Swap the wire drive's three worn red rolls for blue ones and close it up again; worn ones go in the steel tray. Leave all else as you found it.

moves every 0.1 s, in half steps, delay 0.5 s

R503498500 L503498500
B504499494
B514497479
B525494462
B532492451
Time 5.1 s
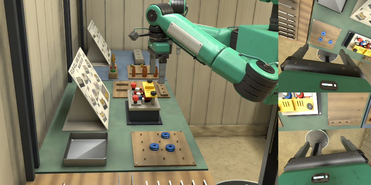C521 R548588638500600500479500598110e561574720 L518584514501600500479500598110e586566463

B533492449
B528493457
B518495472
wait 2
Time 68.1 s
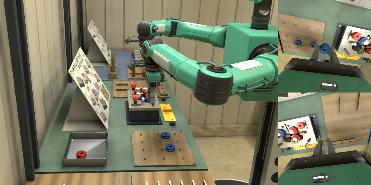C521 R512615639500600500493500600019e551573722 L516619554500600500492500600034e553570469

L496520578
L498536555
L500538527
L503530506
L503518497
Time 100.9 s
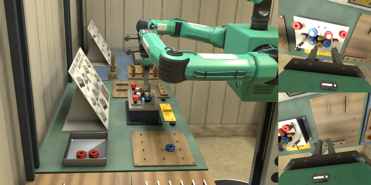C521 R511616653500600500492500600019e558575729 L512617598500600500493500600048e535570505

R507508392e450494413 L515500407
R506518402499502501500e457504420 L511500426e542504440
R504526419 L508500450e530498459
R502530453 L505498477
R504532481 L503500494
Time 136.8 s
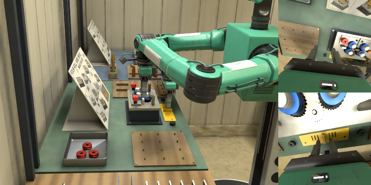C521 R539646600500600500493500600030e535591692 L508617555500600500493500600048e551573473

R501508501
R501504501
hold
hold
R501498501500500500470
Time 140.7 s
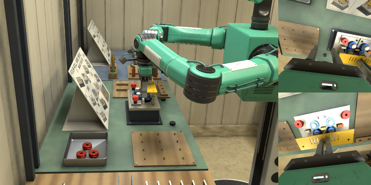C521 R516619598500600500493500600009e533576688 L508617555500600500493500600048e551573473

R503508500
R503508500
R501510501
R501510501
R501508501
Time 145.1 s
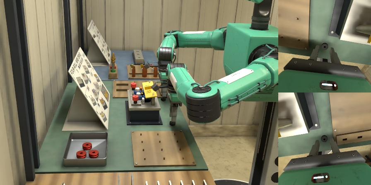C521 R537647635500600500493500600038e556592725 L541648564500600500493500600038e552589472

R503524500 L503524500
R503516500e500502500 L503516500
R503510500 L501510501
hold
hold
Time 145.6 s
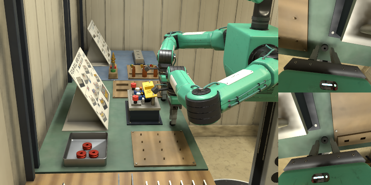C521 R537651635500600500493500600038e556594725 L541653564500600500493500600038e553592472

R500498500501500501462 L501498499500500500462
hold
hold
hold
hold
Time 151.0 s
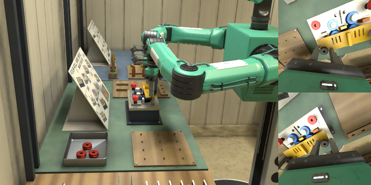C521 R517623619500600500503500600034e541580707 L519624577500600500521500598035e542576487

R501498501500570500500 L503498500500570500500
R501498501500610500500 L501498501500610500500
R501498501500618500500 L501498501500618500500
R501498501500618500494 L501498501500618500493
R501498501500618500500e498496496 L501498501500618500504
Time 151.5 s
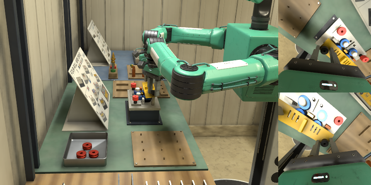C521 R517623619500600500420500560025e541579708 L519624576500600500431500572026e542575487

R503498500500618500500 L501498501500618500500
R503498500500602500514 L501498501500602500514
R503498500500518500510 L501498501500520500510
R503498500500430500500 L503498500500430500500
R503498500500390500500 L503498500500390500500e499494501
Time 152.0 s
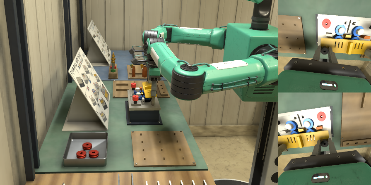C521 R517623619500600500509500600025e541580708 L519624576500600500526500597025e542577487

R501498499500382500500 L503498500500382500500
R500498500500382500500 L501498499501382501506
R503500500500382500500e498496496 L501500499501382501500
R503500500500382500500 L503500500500382500500
R503498500500400500485 L503498500500400500485
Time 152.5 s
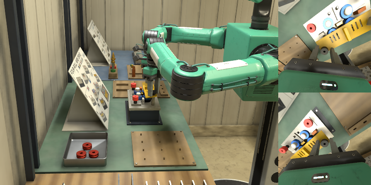C521 R517623619500600500526500597035e541580708 L519624577500600500542500591039e542576487

R501498501500482500500 L501498501500482500500
R501498501501570501500 L501498501500570500500
R501498501501610501500 L501498501500610500500
R501498501500618500500 L501498501500618500494
R501498501500618500493e498496496 L501498501500618500500
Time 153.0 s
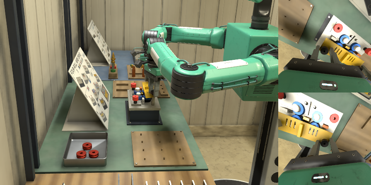C521 R517623619500600500425500567035e541579708 L519624577500600500438500578026e542576487

R501498501500618500504 L501498501500618500500
R501498501500618500500 L501498501500618500500
R500498500500602500514 L501498501500602500514
R500498500500518500509 L501498501500520500510e499494501
R503498500500430500500e499496499 L501498501500432500500
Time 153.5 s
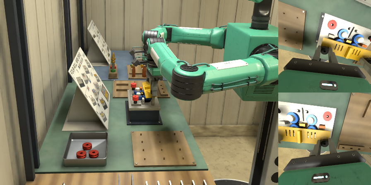C521 R517623619500600500487500599026e541580707 L519624576500600500504500600025e542577487

R503498500500390500500 L501498501500390500500
R503496500500382500500 L503496500500382500500
R503498500500382500500 L503498500500382500500
R503498500499382501500 L503500500501382501500
R503498500499382501500 L501500499501382501500
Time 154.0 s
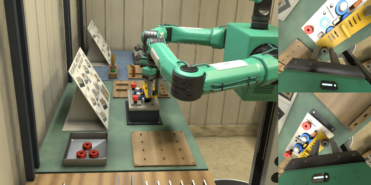C521 R517623619500600500546500589035e541579708 L519624577500600500560500580035e542576487

R503498500501400501485 L501498499500400500485
R501500499501482501500 L503498500500482500500
R500500500500570500500e500494500 L503498500500570500500e497496500
R500500500500610500500 L501498499500610500500
R500500500500618500493 L500498500500616500500
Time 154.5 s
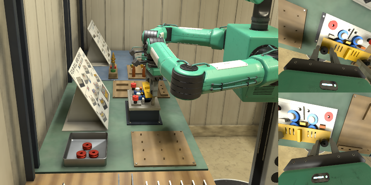C521 R517623619500600500441500581035e541580708 L519624577500600500455500590035e542577487

R500500500500620500504 L501500501500616500500
R500500500500620500500 L501498501500618500500
R500500500500620500500 L501498501499618501500
R500498500500604500515 L501498501499602501509
R500498500500522500509 L501498501500518500500e499494501
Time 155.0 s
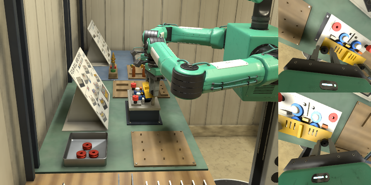C521 R517623619500600500464500593026e541579708 L519624577500600500482500598031e542576487

R503500500500432500500e500498500 L501498501500430500500
R503498500500390500500 L503498500500390500500
R503498500500382500500 L503498500500384500500
R503500500500382500500 L503500500501382501500
R503498500500382500500 L501498501501382501500
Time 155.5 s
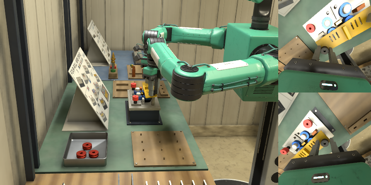C521 R517623619500600500558500582041e541580707 L519624577500600500571500570035e542577487

R503498500500384500500 L503498500500382500500
R503498500500400500485 L503498500501398499485
R501498501500480500500 L503498500500482500500
R501498499500568500500 L501498499500570500500
R500498500500610500500e499498499 L500498500500610500500
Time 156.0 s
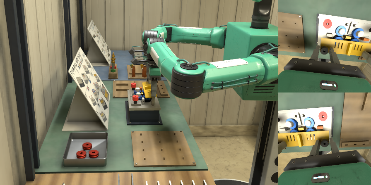C521 R517623619500600500460500592035e541580707 L519624577500600500476500597035e542576487

R500498500501618501500 L500498500500618500500e499498501
R500498500501618501493 L500498500500620500493
R500498500500618500504 L501498501500620500504
R500498500500618500500 L500498503499618501500
R500498500500602500514 L500498503500602500515
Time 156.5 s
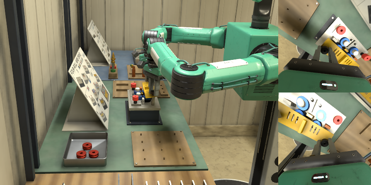C521 R517623619500600500445500584026e541580707 L520624577500600500460500592026e542577487

R500498500500520500509e499492499 L500498503500520500509
R503500500500430500500 L503500500500432503500e499494499
R503496500499390501500 L504498498500390503500
R504496501499382501500 L503496500500382500500
R503500500501382501500 L503500500501382499500
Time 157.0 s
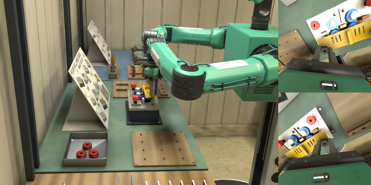C521 R517623619500600500550500587036e541580707 L519624577500600500564500577036e542577487

R501500499501382501500 L500498500501382501500
R501498499500382500500 L501498499501382501500
R503496500500392500500 L503498500500392500500
R503498500500432500500 L503498500500432500500
hold
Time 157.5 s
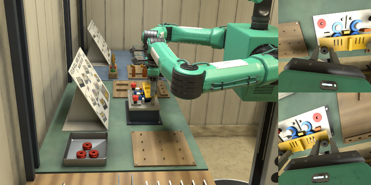C521 R517623619500600500481500598034e541579708 L519624577500600500498500600035e542576487

hold
hold
R501498501500550500485 L503500500500550500485
R501498501500598500500 L503500500500598500500
R503498500500616500500 L501498499500616500500e500498500
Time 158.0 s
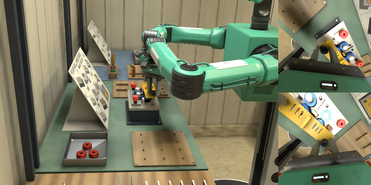C521 R517623619500600500413500550034e541580707 L519624577500600500423500564035e542576487

R501498501500618500500 L500498500500618500500
R501498501500618500500 L500498500500618500500
R501498501500618500493e498496496 L500498500500618500493
R503498500500618500504 L501498501499616501504
R503498500500602500515 L500498503499600501514
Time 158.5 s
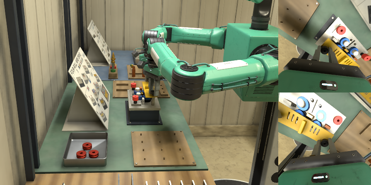C521 R517623619500600500445500584025e541580708 L519624577500600500461500592026e542576487

R503498500500518500509 L500498503500520500509
R503498500500430500500 L503498500500432500500e499492501
R503498500500390500500 L504498498500390500500
R503498500500382500500 L503498500500382500500
R500500500500382500500 L500498500501382501500
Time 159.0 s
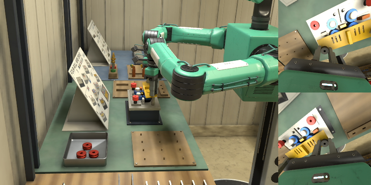C521 R517623619500600500550500586036e541580708 L519624577500600500564500577036e542577487

R500500500500382500500 L500498500501382501500
R503498500501382501500e499492499 L503498500500382500500
R503498500501400501486 L503498500500398500485
R503496500500482500500 L503498500500482500500
R501496501500570500500 L503498500500570500500
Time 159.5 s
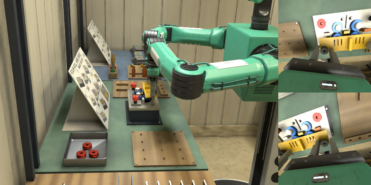C521 R517623619500600500481500598034e541580708 L519624577500600500499500600035e542576487

R500496500500610500500 L503500500500610500500e500496497
R500496500500618500494 L503498500500616500500
R500496500500618500500 L500498500500618500500
R500496500500618500500 L501498501500618500500
R500496500500618500500 L501498501500616500493
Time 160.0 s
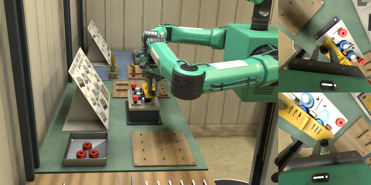C521 R517623619500600500429500570025e541579708 L519624577500600500442500582035e542577487

R500496500501602501514 L500498503500602500514
R500496500501520501510 L500498503500520500509
R501496501499430501500 L501498501500430500500
R503500500500390500500 L503498500500390500500
R504500498500382500500 L503498500501382501500e500494500
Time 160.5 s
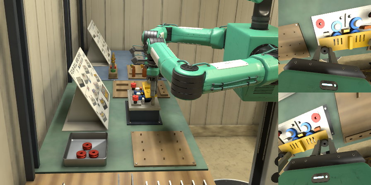C521 R517623619500600500531500595025e541580708 L519624576500600500547500588026e542577487

R504498498500382500500 L503498500501382501500
R503498500500382500500 L501498499500382500500
R501498501500382500500e498496496 L503498500500382500500
R501500501500398500485 L503498500500398500485
R503498500500482500500 L503498500500482500500
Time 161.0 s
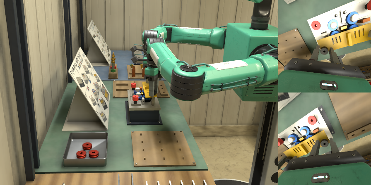C521 R517623619500600500504500600035e541580707 L519624577500600500521500598035e542576487

R503498500500570500500 L501498501501570501500
R500498500500610500500 L501498501500610500500
R500498500500618500500 L501498501500618500500
R500498500500618500493e498496496 L501498501500620500493
R500498500500618500504 L501498501500620500504
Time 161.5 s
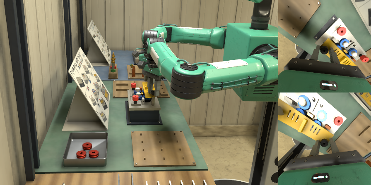C521 R517623619500600500419500559026e541580708 L519624577500600500431500572026e542576487

R500498500500618500500 L501498501500618500500
R500498500500602500515 L501498501500602500515
R500498500501520501509 L501498501500520500509
R503498500501430501500 L503498500500430500500
R503498500500390500500 L503498500500390500500e499494501
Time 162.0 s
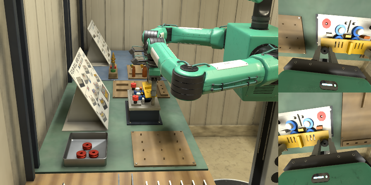C521 R517623619500600500509500600025e541579708 L519624576500600500526500597026e542577487

R503498500500382500500e500498503 L503498500500382500500
R503498500500382500500 L501498501500382500500
R503498500500382500500 L500498500501382501500
R503498500500382500500 L501498499501382501500
R503498500500398500485 L504498498500400500485
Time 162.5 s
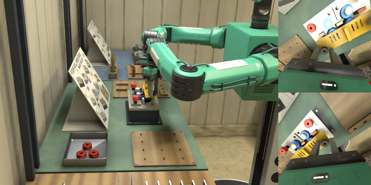C521 R517623619500600500526500597034e541580707 L519624577500600500542500591035e542577487

R503498500500482500500 L503498500500482500500
R500498500500570500500 L501498501500570500500e499496501
R500498500500610500500 L501498501500610500500
R500498500500618500493 L501498501500618500500
R500498500500618500504e498496496 L501498501500618500494
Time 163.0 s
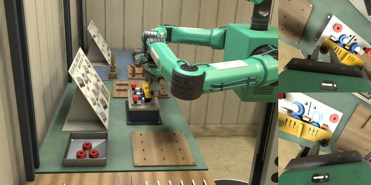C521 R517623619500600500425500567034e541580707 L519624577500600500438500578035e542577487

R500498500500618500500 L501498501500618500500
R500498500500620500500 L501498501500618500500
R500498500500602500515 L501498501500602500515
R500498500500520500509 L501498501500520500510
R503498500500432500500 L501500501500430500500
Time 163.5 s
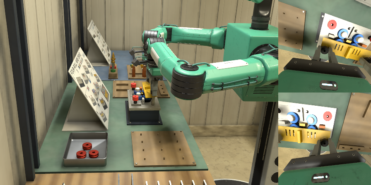C521 R517623619500600500487500599026e541580708 L519624576500600500504500600025e542576487

R504498501500390500500 L503498500500390500500
R503498500501382501500 L503498500500382500500e499494501
R503498500500382500500e499494499 L503498500500382500500
R503498500500382500500 L503498500501382501500
R503498500499382501500 L503498500501382501500
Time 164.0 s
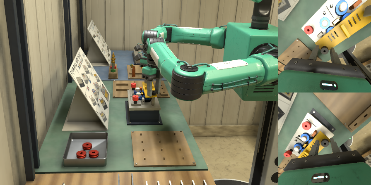C521 R517623619500600500546500589035e541580707 L519624577500600500560500580035e542577487

R501498499500398500485 L501498499500400500485
R500498500500482500500 L500498500500482500500
R500498500500570500500 L501498501500570500500
R500498500500610500500 L501500501500610500500
R500498500500618500493 L501500501500618500500e499496501
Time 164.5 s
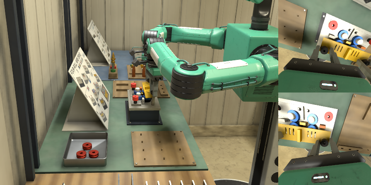C521 R517623619500600500441500581035e541579708 L519624577500600500455500589035e542576487

R500498500500620500504 L501498501500620500494
R500498500500620500500 L501498501500620500500
R500498500500620500500e498496496 L501498501500620500500
R500498500500604500514 L501498501499602501514
R500498500500522500509 L501498501499520501510
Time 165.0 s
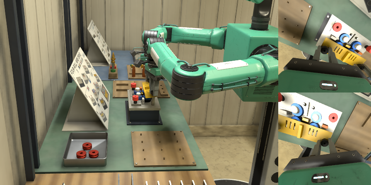C521 R517623619500600500464500593026e541580708 L519624576500600500481500598025e542576487

R503500500500432500500 L501498501500432500500
R504498501501390501500 L501498501501392499500
R503498500501382501500 L503498500501384501500
R503498500500382500500 L503498500501382501500
R503498500500382500500 L503500500500382500500
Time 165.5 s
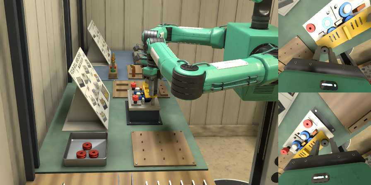C521 R517623619500600500558500582040e541579708 L519624576500600500570500571037e542576487

R503498500500382500500 L503500500500382500500e499496501
R501498499500390500500 L503498500501390501500
R503498500500432500500 L501498499501432501500
R503498500 L501498499500476500500
hold
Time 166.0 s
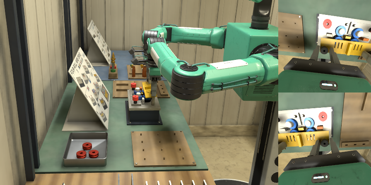C521 R517623619500600500460500592035e541580708 L519624577500600500476500597035e542577487

R500498500500500500500
hold
R503498500
hold
hold
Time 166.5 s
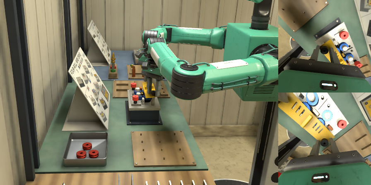C521 R517623619500600500413500550035e541580707 L519624577500600500423500564035e542576487

R503498500500550500485e500496500 L503498500500550500485
R503500500500600500500 L503498500500600500500
R500500500501616501500 L501498501500616500500
R500500500500616500500 L501498501500616500500
R500498500500618500500e500496503 L501498501500618500493
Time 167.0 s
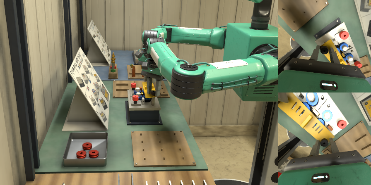C521 R517623619500600500413500550035e541580707 L519624577500600500423500564035e542576487

R500498500500618500493 L501498501500618500504
R500498500500618500504 L501498501500618500500
R500498500500602500514 L501498501499602501515e499494501
R500498500500520500509 L501498501500518500509
R503498500501430501500 L501498501500430500500
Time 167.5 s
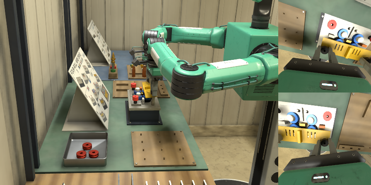C521 R517623619500600500487500599026e541579708 L519624576500600500504500600026e542577487

R503498500501390501500 L503498500500390500500
R503498500500382500500 L503498500500382500500
R503498500500382500500 L501498499500382500500
R503498500500382500500e500498500 L501498499500382500500
R503500500500382500500 L503498500501382501500
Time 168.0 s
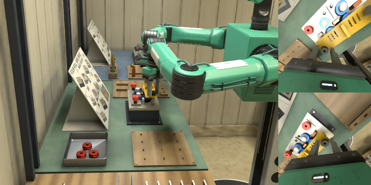C521 R517623619500600500546500589035e541580707 L519624577500600500560500580035e542576487

R503500500500398500485 L503500500501400501485
R503500500500482500500 L503500500500482500500
R500496500500570500500 L501498499500570500500
R500496500500610500500 L501498501500610500500
R500496500500618500493e499492499 L501498501500618500500
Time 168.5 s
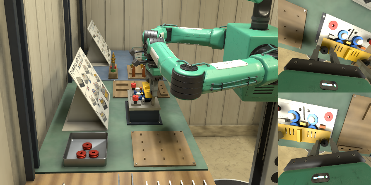C521 R517623619500600500441500581035e541579708 L519624577500600500455500589035e542576487

R500496500500618500504 L501498501500618500493e499496501
R500496500500618500500 L501498501500618500504
R500496500501618501500 L501498501500618500500
R500496500501602501515 L501498501499602501514
R500496500500520500510 L501498501500520500509
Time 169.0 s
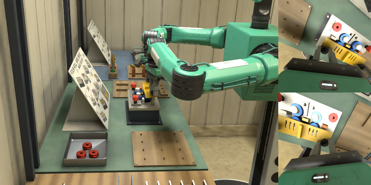C521 R517623619500600500465500594025e541579708 L519624576500600500482500598025e542577487

R503498500500430500500 L501498501500432500500
R503498500500390500500 L503498500500390500500
R503498500500382500500 L503498500500382500500
R503500500500382500500 L503498500500382500500
R503500500500382500500 L501498499501382501500e500494500
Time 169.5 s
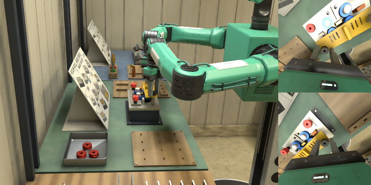C521 R517623619500600500558500582039e541579707 L519624577500600500571500571039e542577487

R503498500500382500500 L501498499501384501500
R503498500500400500485 L503498500501400499485
R503498500500482500500 L503498500501480499500
R500498500500570500500 L501498501500568500500
R501498501500610500500e500496500 L501498501499610501500
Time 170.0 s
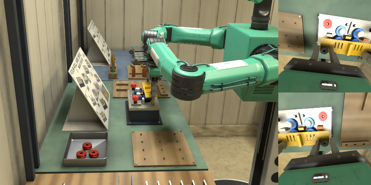C521 R517623619500600500460500592035e541580707 L519624577500600500476500597034e542576487

R503500500500616500500 L501498501500618500494
R503498500500616500500 L501498501500620500500
R503498500500618500500 L501498501500620500500
R503498500500618500500 L501498501500618500500e499494501
R503498500500602500510 L501498501500600500514
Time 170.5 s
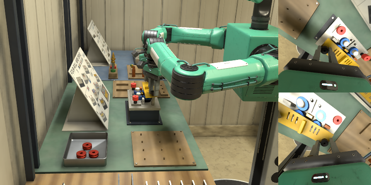C521 R517623619500600500446500584035e541580707 L519624576500600500460500592025e542577487

R503498500500520500500 L501498501500518500510
R501498501501430501500 L501498501501432501500
R500498500500390500500e499494499 L501498501501392501500
R501498499500382500500 L503498500500382500500
R503498500500382500500 L501498499500382500500
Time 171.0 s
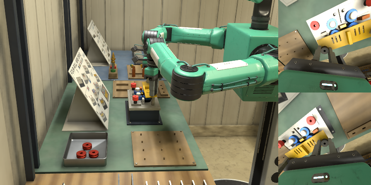C521 R517623619500600500550500587027e541580708 L519624576500600500564500577025e542576487

R503498500500382500500 L501498499500382500500
R503498500500382500500 L503498500501382501500
R501498499500398500485 L503498500501398501485e499494501
R501498499500482500500 L503498500500482500500
R501498501501570501500 L503500500500570500500
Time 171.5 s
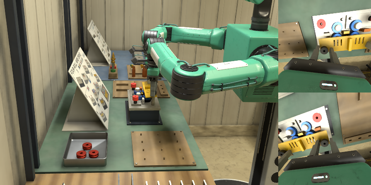C521 R517623619500600500481500598035e541579708 L519624577500600500498500600035e542577487

R501500501501610501500 L501500501500610500500
R501500501500618500500 L501500501500618500500
R501498501499618501494 L501500501500620500493
R501498501500618500500e500496500 L501500501499620499504
R503498500500618500500 L501500501499618499500
